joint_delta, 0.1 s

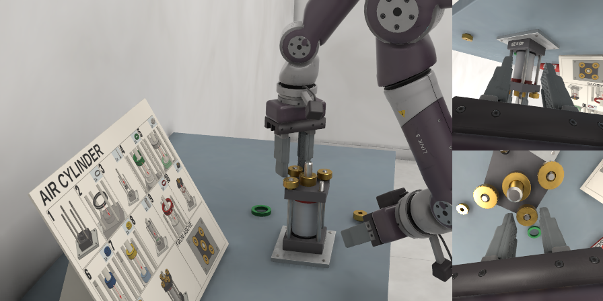R joints -18 53 23 67 1 36 61, 518 -38 139, 0 1 -100, 68 73 1, 34. L joints -3 49 63 97 -27 -80 -15, 367 73 88, 66 -48 -57, 59 81 0, 42. Torso joints 885. Base. Camera 173 1162 633, 34 -87 -35, -93 -37 1

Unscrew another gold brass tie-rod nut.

R500489508514496488813500 B500500500
